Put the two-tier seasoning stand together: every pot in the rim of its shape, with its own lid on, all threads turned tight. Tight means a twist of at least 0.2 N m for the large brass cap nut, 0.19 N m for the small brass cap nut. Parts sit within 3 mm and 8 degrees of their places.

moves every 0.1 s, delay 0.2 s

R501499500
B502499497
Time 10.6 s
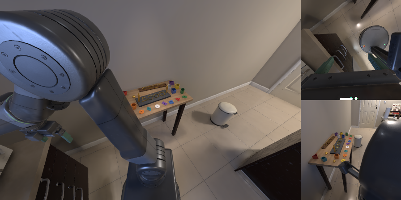C544 R390619302500600500600500498110e469515285 E501543

R501500501 B507498489
B514496478
B521493468
B528490458
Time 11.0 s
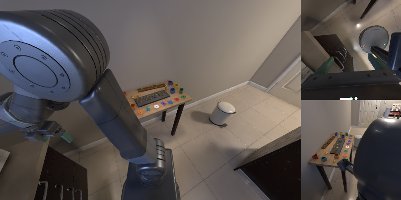C544 R390619302500600500600500498110e469515286 E501543

R502499501 B534488448
B539487439
B543485433
B547483427
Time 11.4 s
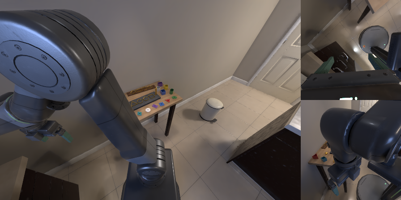C544 R390619302500600500600500498110e470515285 E501543

B549481423
B551481421
B551481420
B551481420
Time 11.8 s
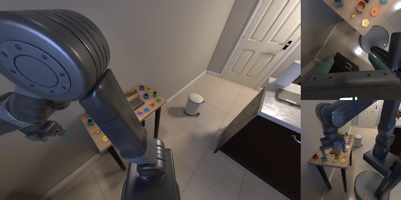C544 R390619302500600500600500498110e470515285 E501543

B549481422
B547482426
B544484431
B540486438
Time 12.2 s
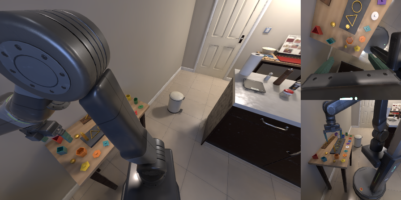C544 R390619301500600500600500498110e470515285 E501543

B535488446
B529490455
B523492464
B516495475
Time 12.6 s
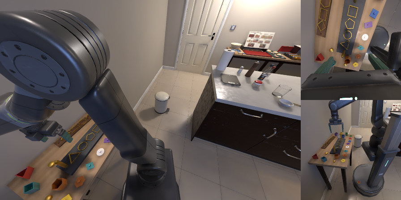C544 R390619301500600500600500498110e469515284 E501543

B509497486
hold
hold
hold
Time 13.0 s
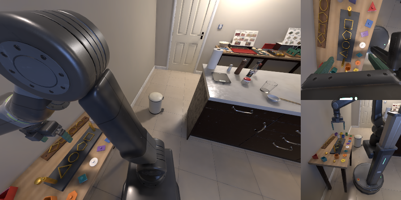C544 R390619301500600500600500498110e469515285 E501543

hold
hold
E506501
E527505
E559510
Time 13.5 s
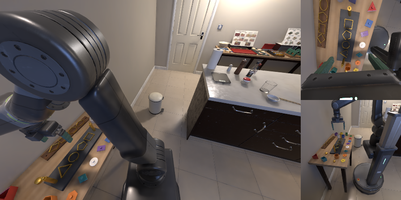C544 R390619302500600500600500498110e469515285 E501543

E593516
E620521
E634524
E633524
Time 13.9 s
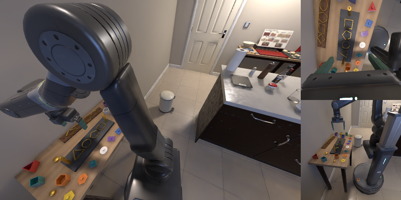C546 R413618328500600500596500473110e485514291 E516546

E617521
E587515
hold
hold
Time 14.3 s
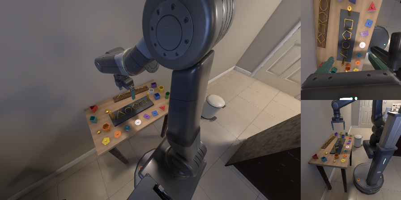C552 R478616359500600500568500427110e520512291 E547551

hold
hold
hold
hold
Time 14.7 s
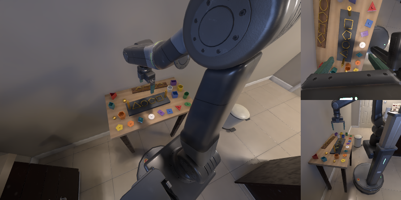C553 R493616361500600500559500419110e528512288 E554552

hold
R509501507500495500500
R518503516500489500460
R528509526500483500460
R534515532500479500460
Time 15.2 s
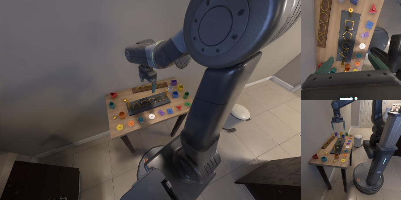C553 R497616365500600500565500424110e528512290 E554552

R537521534500477500466
R537524534500477500500
R536526533501478500500
R535528532501478500500
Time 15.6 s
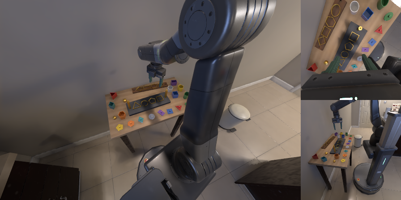C553 R512625379500600499586500449070e528516303 E554552

R535530531500478500500
R534531531500478500500
R534533531501479500500
R533534530501480500500
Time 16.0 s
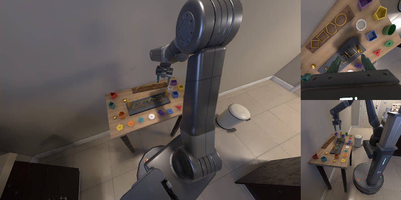C553 R526638393500600499598500479064e531524318 E554552

R532535529501480499500
R530534528501480499500
R525529523501484500500
R518522516501489500500
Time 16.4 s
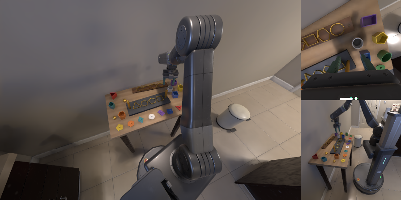C553 R540653405500600499600500509064e535535334 E554552

R509511508501494500500
hold
hold
hold
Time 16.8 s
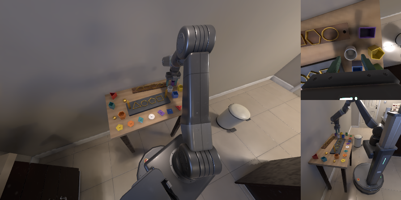C553 R544659410500600500598500519064e537540339 E554552

hold
hold
R500499498
hold
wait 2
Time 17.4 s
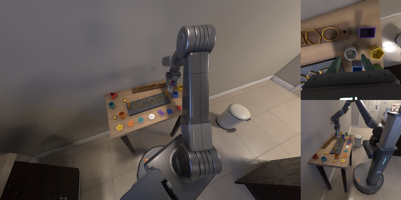C553 R544659410500600500598500519064e537540339 E554552

R500508499500501500500
R500517498
R500521498500501499500
R500518499
R500516499500500500500
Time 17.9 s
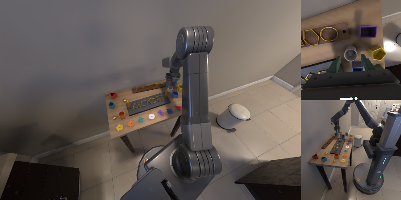C553 R544664410500600500598500518064e536543342 E554552

R500513499
R500507499
hold
hold
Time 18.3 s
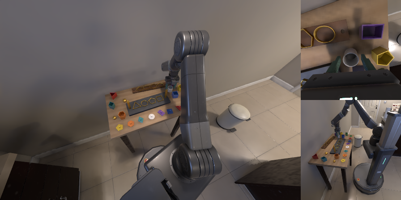C553 R544670410500600500598500518064e536546345 E554552

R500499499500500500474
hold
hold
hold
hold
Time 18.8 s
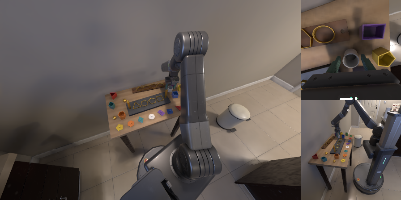C553 R544671410500600499598500518052e536546345 E554552

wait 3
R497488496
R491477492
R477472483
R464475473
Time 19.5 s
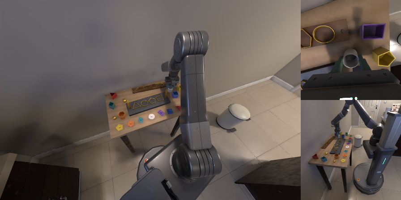C553 R543668409500600500598500518047e535543342 E554552

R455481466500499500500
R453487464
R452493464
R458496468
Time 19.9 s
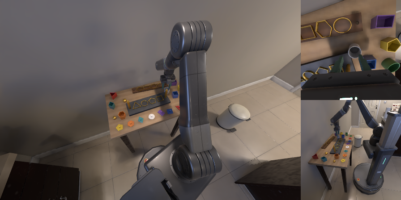C553 R528658398501600500598499519038e527534330 E554552

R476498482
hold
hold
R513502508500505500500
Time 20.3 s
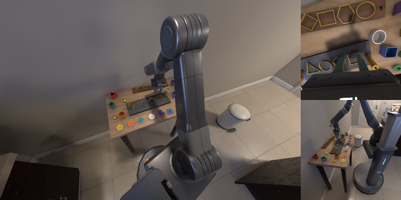C553 R514657388501600500598499519038e522531325 E554552

R525504518500511500526
R539509529500517500500
R546512534500520501500
R543510531501518501500
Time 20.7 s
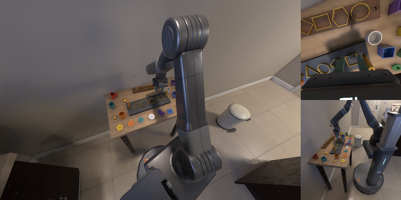C553 R521658393501600500600499508038e526534330 E554552

R534506524501514500500
R519502513501508499500
hold
R500499499500500500500
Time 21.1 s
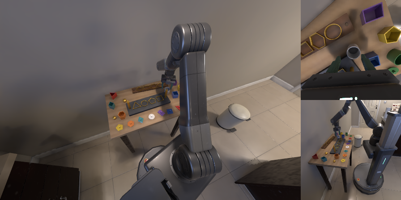C553 R537662405500600500599500484064e533540338 E554552

R499499499
hold
hold
hold
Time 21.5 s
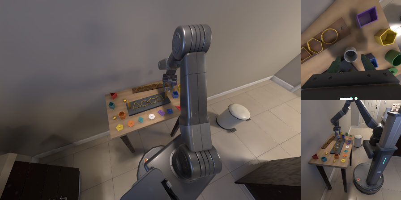C553 R537662406500600500599500483064e533540338 E554552

R500505498
R500511498
R500515498
R500515498
R500512499
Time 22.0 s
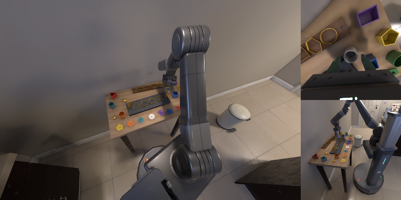C553 R537666405500600500599500483064e533542340 E554552

R500508499
R500503499
R500500499
R500499499501500500474
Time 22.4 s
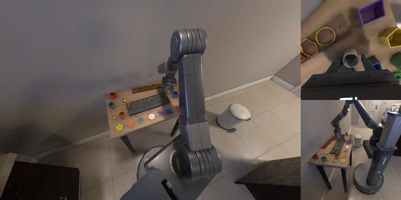C553 R537671405500600500599500483064e532544342 E554552

R500499499
R500499499500500500500
hold
hold
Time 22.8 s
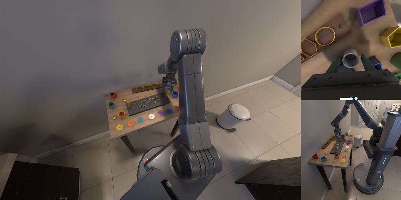C553 R537671405500600500599500483064e532544342 E554552

hold
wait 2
R500487499
R498474498
R488465490500498500500
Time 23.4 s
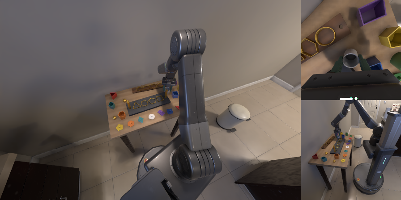C553 R537670405500600500599500483047e532543341 E554552

R477464481500496500500
R465470473500494500500
R458479468500493500500
R454489465500493500500
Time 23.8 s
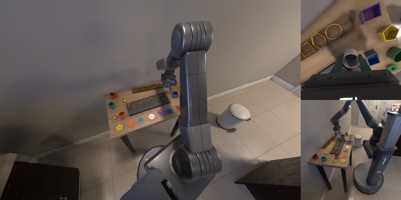C553 R530656400500600500599500487047e529533330 E554552

R453495464500492500500
R453500464500492500500
R454504465499492500500
R455510466499492501500
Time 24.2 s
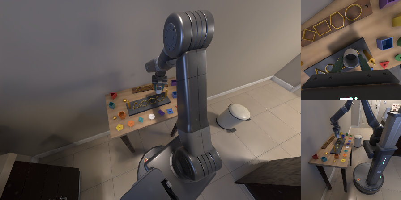C553 R511652385501600501600499498047e520527319 E554552

R457514467500493501500
R465515473500494501500
R475513481500496501500
R488508490
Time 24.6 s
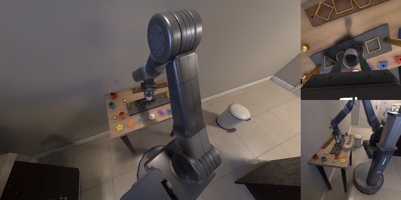C553 R492657371501600501600499509047e510528314 E554552

hold
hold
hold
hold
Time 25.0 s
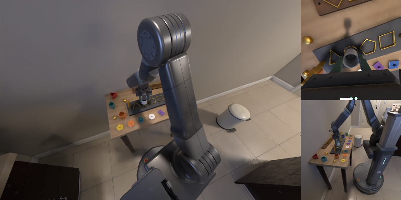C553 R487660368500600500599500512047e508528314 E554552

hold
hold
R502500500
hold
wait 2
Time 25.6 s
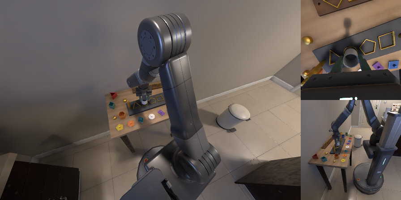C553 R487660368500600500599500512047e508528314 E554552

R500503500
R500506500500500499500
R500508500
R500507499
R500507499
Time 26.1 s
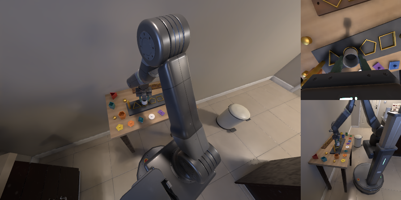C553 R487662368501600500599499511047e506530315 E554552

R501506499
R501504500
hold
hold
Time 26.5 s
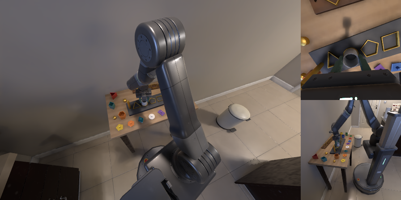C553 R487665368501600500599499512047e505531316 E554552

R501500500500500500511
hold
hold
R501500499
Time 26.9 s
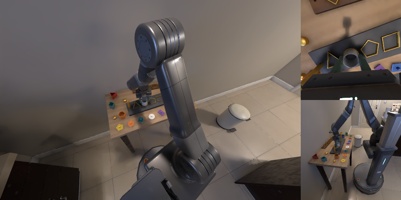C553 R487665368501600500599499512058e505531317 E554552

R501498499
R501488498500499500500
R503478496
R507475488500497501500
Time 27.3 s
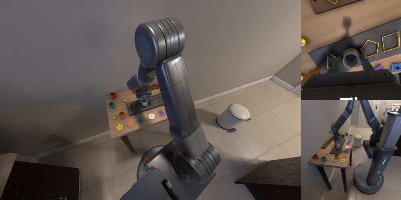C553 R487664368501600500599499512058e506530315 E554552

R512479480500495500500
R517495469500493500500
R520512461500491500472
R522523459500490500500
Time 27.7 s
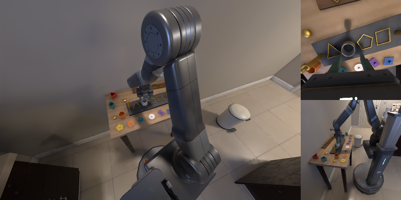C553 R491656360500600500598500519058e511523308 E554552

R522525460500491500500
R519520466499492500500
R514513474499494500500
R508506486500497500500
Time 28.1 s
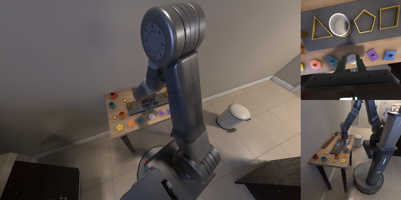C553 R500666343500600500595500532030e510523306 E554552

hold
hold
R501500500
R501501500
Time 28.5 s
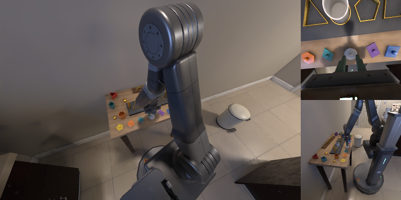C553 R502667340500600500594500535030e510523306 E554552

R501506500
R500512501
R500514500
R501511500
R502506499
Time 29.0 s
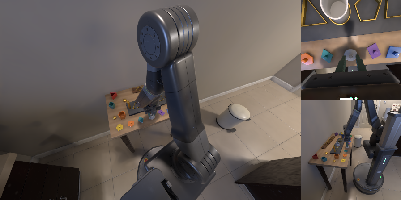C553 R502671340501600500594500535030e507526309 E554552

R501502499
hold
R501500500500500500470
hold
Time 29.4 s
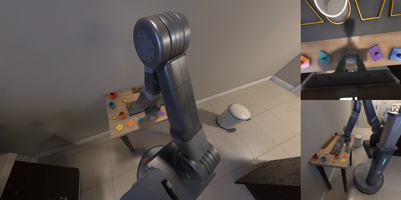C553 R502674340500600500594500535030e506527310 E554552

hold
hold
hold
hold
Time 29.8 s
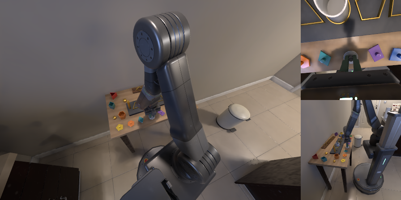C553 R502674340501600500594499534012e506527310 E554552

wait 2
R498486504
R494472511
R489462523500499501500
R482458535
R477462544500499500500
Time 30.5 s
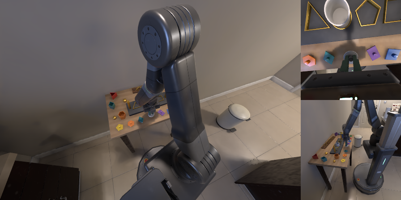C553 R499664345500600500594500535012e511522306 E554552

R476471547500498499500
R480490541
R485505530
R492507516
